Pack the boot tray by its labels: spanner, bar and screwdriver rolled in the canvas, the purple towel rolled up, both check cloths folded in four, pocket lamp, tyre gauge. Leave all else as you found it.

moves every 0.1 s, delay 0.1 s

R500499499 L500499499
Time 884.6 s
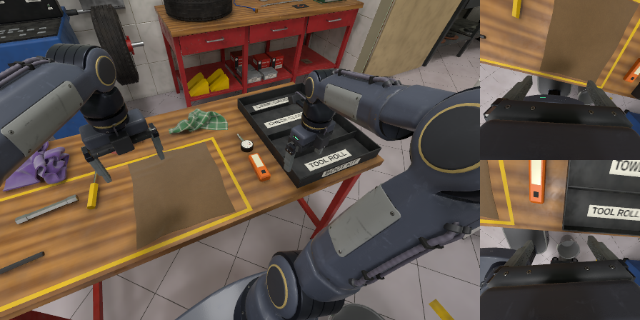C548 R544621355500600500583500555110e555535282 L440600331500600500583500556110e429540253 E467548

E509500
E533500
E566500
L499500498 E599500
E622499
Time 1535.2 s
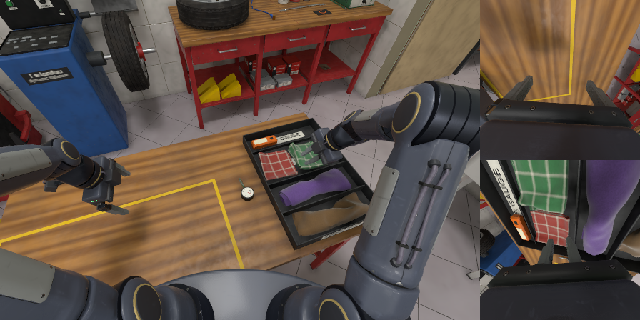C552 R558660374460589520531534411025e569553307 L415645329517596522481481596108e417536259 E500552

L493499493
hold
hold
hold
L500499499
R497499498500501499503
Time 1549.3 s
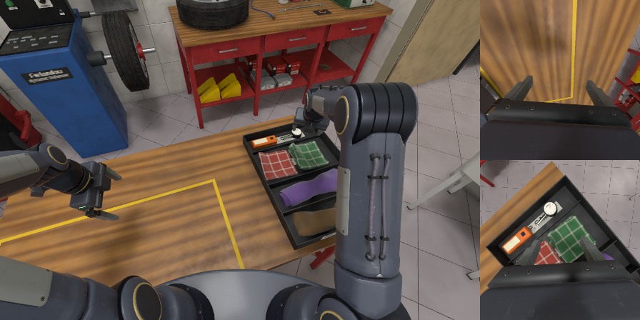C552 R563652400511592538596500472082e550555313 L411644325515596521482481597108e418535256 E500552

R503481461493496501500
R503481461494497502505
R504481461494497502500
R504480459493496501506
R503481460493496501500
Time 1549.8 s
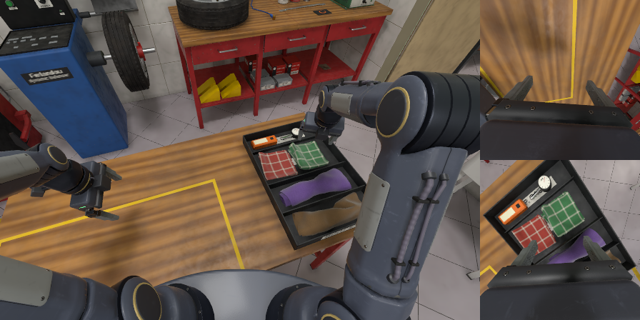C552 R564642379507596528598499479093e557543297 L411644325515596521482481597108e418536257 E500552

R502482461493496501505
R502481461494496502500
R502481461494497502504
R502483464494497501500
R502485471495497500500
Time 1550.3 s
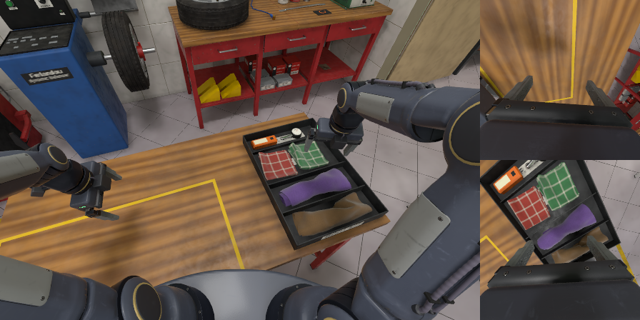C552 R565632358502599517599500487108e564535280 L411644326515596521482481597108e418536257 E500552

R502488479496498501500
R501492485497499501500
R500496492
hold
hold
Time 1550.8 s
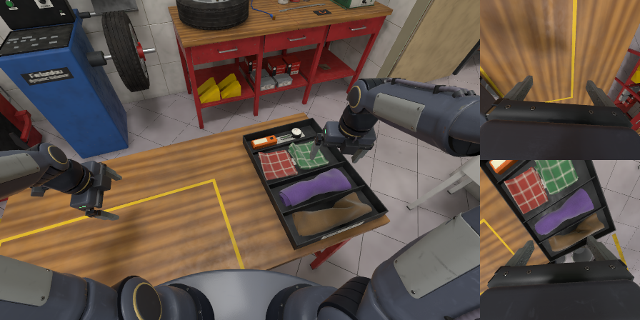C552 R566626348501599511600500490108e568534271 L411644326515596521482481597108e418536257 E500552

hold
hold
hold
hold
hold
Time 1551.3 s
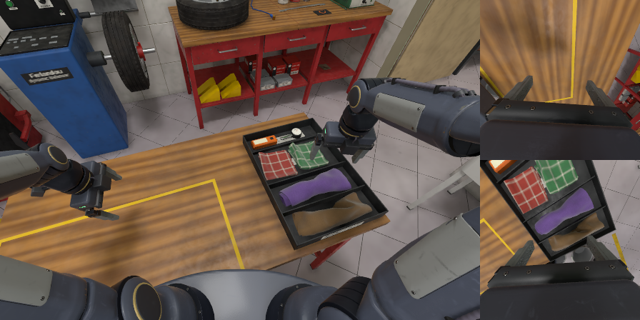C552 R565626348501599511600500490108e568534271 L411644326515596521482481597108e418536257 E500552

hold
hold
hold
hold
hold
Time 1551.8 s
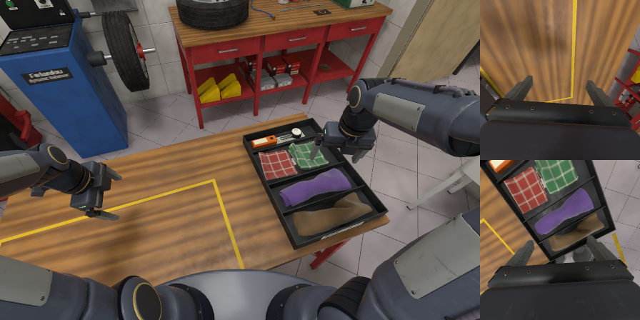C552 R565626348501599511600500490108e568534271 L411644326515596521482481597108e418536257 E500552

done
